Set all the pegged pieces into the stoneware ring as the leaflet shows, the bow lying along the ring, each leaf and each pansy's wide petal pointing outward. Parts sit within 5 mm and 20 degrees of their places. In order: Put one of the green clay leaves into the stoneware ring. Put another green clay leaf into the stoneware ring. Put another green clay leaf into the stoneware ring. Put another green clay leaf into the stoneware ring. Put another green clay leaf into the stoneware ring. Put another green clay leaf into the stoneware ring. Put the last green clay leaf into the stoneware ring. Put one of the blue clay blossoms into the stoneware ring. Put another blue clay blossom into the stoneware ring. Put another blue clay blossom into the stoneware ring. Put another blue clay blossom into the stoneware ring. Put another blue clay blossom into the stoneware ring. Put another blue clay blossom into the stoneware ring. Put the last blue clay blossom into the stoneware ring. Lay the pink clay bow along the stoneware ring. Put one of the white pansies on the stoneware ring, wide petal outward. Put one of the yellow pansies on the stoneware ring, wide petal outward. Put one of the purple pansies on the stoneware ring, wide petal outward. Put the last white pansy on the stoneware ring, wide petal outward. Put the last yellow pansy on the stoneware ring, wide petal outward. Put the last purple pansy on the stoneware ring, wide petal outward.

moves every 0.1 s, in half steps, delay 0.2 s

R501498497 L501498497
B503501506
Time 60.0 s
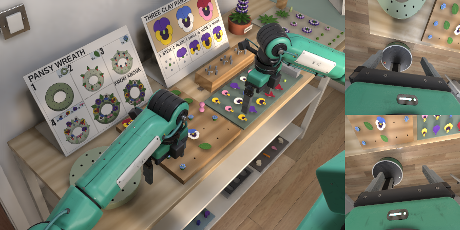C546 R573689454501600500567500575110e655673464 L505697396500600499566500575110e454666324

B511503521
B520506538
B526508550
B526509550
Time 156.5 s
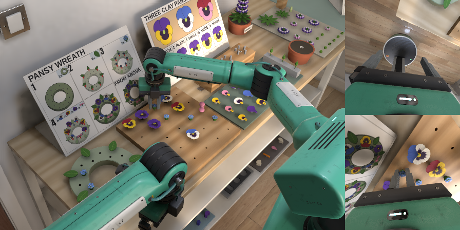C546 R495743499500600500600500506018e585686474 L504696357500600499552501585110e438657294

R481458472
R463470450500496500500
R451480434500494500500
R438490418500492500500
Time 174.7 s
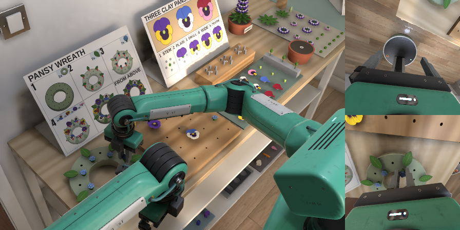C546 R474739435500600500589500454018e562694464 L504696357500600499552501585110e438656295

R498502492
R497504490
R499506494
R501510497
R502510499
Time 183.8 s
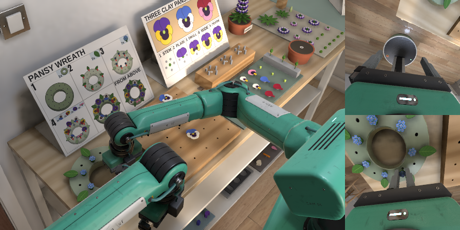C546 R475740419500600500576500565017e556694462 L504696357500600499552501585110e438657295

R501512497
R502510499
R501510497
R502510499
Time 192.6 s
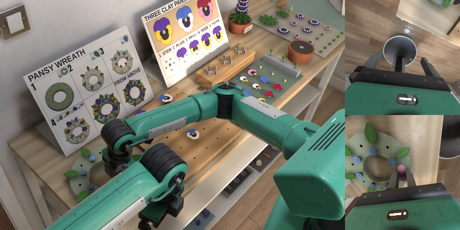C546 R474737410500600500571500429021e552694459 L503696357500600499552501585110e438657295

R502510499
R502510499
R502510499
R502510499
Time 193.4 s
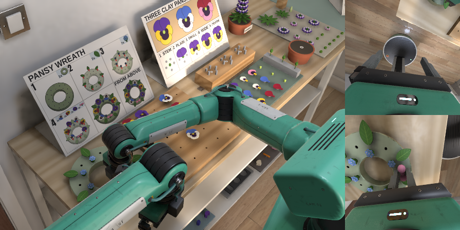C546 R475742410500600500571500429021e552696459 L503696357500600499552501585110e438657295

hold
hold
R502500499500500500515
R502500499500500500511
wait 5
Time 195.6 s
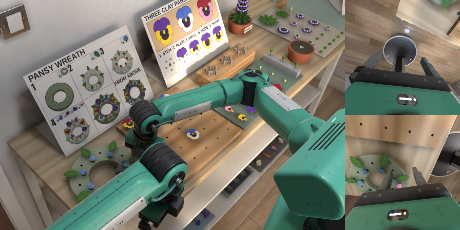C546 R493734428499600500592501461057e575688471 L504696357500600499552501585110e438657295

R590500586502446499500
R590504586502446499500
R585508582500450500500
R573512570500456500500
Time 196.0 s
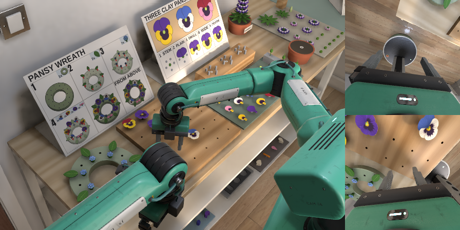C546 R512735447500600500600500499057e599683476 L504696357500600499552501585110e438657294

R559514558502464499500
R541514541502476499500
R525510522500486500500
R512504509500492500500
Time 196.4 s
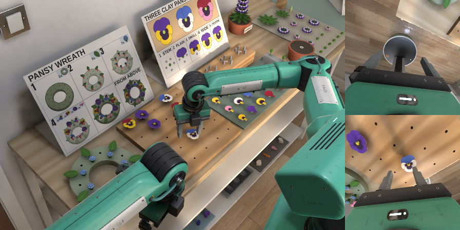C546 R527737462500600500595500531057e619677476 L504696357500600499552501585110e438657294

hold
hold
hold
hold
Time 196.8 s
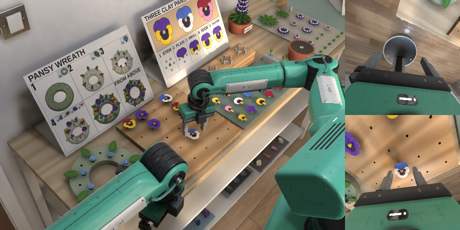C546 R531739466500600500593500537057e623676475 L504696357500600499552501585110e438657294

R501504497
R498510497
R498514497
R498516497
R501512497
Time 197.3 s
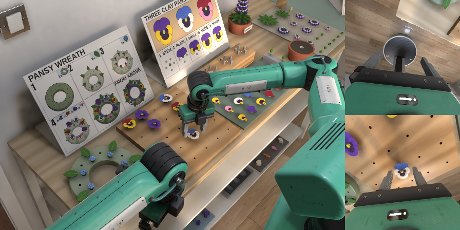C546 R530741466500600500593500537057e622677475 L504696357500600499552501585110e438657294

R501506497500500500460
R502502499500500500460
R502500499500500500460
R502498499502500499490
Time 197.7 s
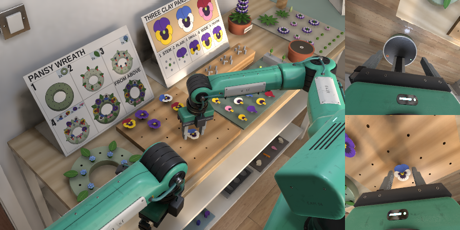C546 R530743466500600500593500537045e622678475 L504696357500600499552501585110e438657294

R501498497502500499490
R501498497500500500490
hold
hold
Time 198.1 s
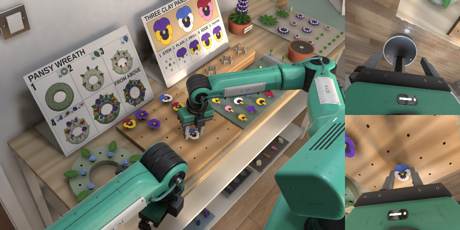C546 R530743466500600500593500537044e622678475 L504696357500600499552501585110e438657294

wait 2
R502488499
R502474499
R502458499
R498450497
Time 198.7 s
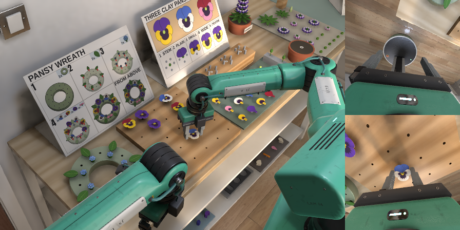C546 R530743466500600500593500537044e622678475 L504696357500600499552501585110e438657294

R488452488502502499500
R474458476500506500500
R453470458500510500500e442504509
R435480443500512500500
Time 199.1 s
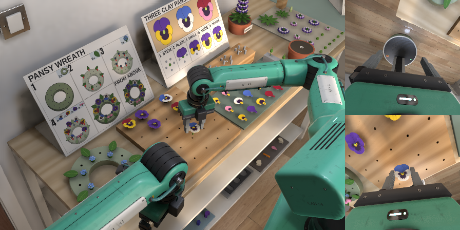C546 R529734465500600500593500537044e621676475 L504696357500600499552501585110e438657294

R417490429500516500500
R407496423500518500500
R403498418501518502500
R402498417501518502500
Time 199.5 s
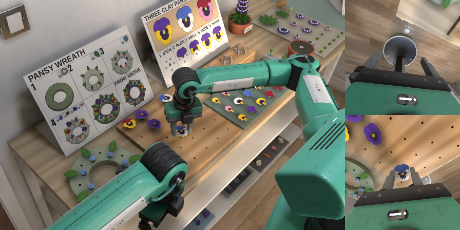C546 R516730454500600500596500528044e606678477 L504696357500600499552501585110e438657294

R403496418501518502500
R403496418500518500500
R403498418500520500500
R403498418501520502500
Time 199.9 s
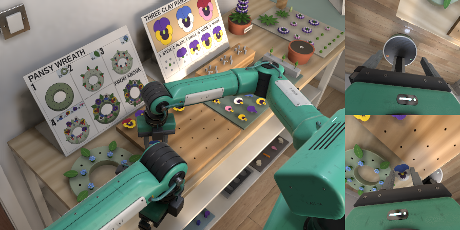C546 R496729438500600500599500515044e580684474 L504696357500600499552501585110e438657295

R403498418501518502500
R407498421499518503500
R414502428499516503500
R430506442501514502500
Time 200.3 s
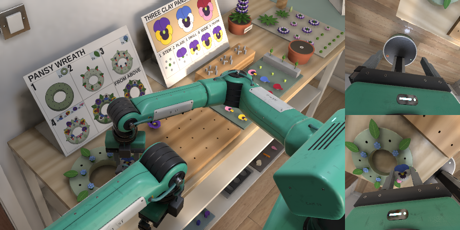C546 R475730421501600500600499501044e555686464 L503696357500600499552501585110e438657295

R451516457500510500500
R469526472500506500500
R484528486
R494522494
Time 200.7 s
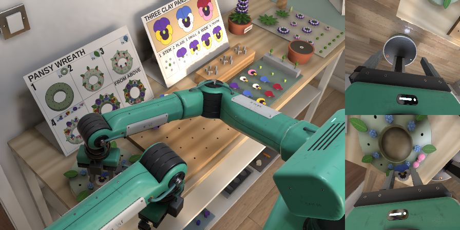C546 R459731408501600500600499490044e539687453 L503696357500600499552501585110e438656295

R501512497499500503500
hold
hold
hold
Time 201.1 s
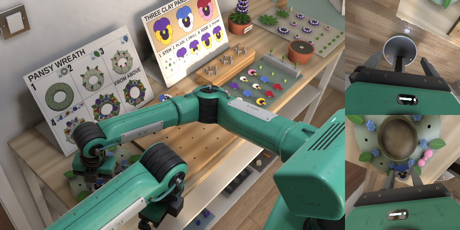C546 R457736406500600500599500489044e538690451 L503696357500600499552501585110e438657295

R501500497
R500500493
R500500488
R499500487
R500502488
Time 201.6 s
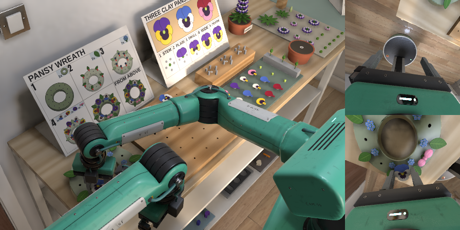C546 R457737406500600500599500489044e538690451 L503696357500600499552501585110e438657295

R502506492
R502508496
R502510499
R502510499
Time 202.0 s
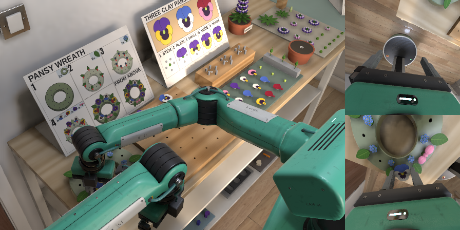C546 R457738403500600500599500489044e537690450 L503696357500600499552501585110e438657295

R502510499
R502508499
R502508499
R502510499
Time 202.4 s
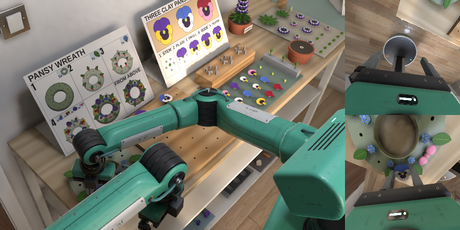C546 R457740403500600500599500489044e537691449 L503696357500600499552501585110e438657295

R502508499
R502504499
hold
hold
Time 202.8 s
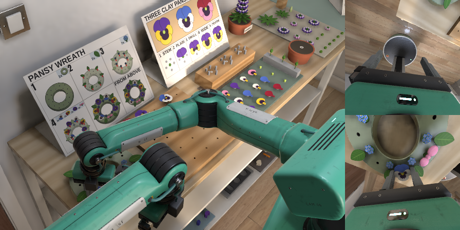C546 R457742403500600500599500489044e537692449 L503696357500600499552501585110e438657295

R502500499500500500514
R502500499500500500511
hold
hold
R502494499
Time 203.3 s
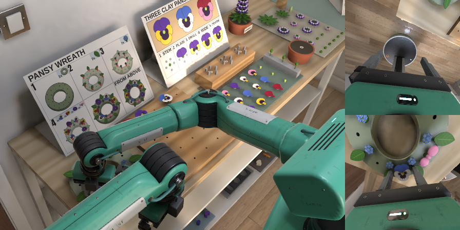C546 R457743403500600500599500489055e537693449 L503696357500600499552501585110e438657295

R502478499
R503464505
R506460517500496500500
R511468533500490500503
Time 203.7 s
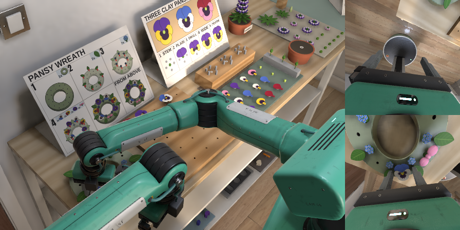C546 R457741403500600500599500489055e537692449 L503696357500600499552501585110e438657295

R517480558500482500500
R521488581500474500495
R525494599500470500500
R526498608502468499500
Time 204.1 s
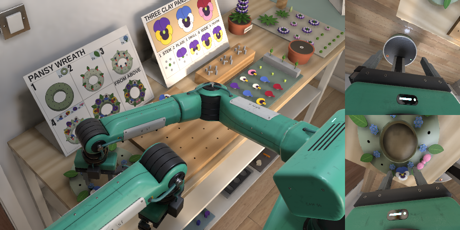C546 R458735410499600500600501496058e540688454 L503696357500600499552501585110e438657295

R528500612502466499500
R528498612500464500500
R529498613500464500500
R529498613500466500500
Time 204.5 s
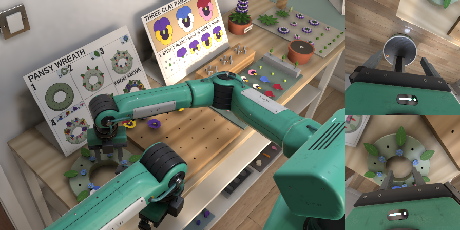C546 R464734433500600500598500520053e551685462 L503696357500600499552501585110e438657295

R528502612502466499500
R528506607503466501500
R525512595501470502500
R521516576500476500500
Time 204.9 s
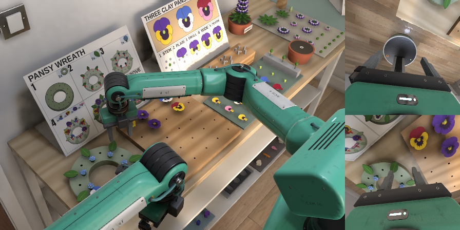C546 R469735457500600500590500544053e562682468 L504696357500600499552501585110e438657295

R514516554502482499500
R508512533502488499500
R504504514
hold
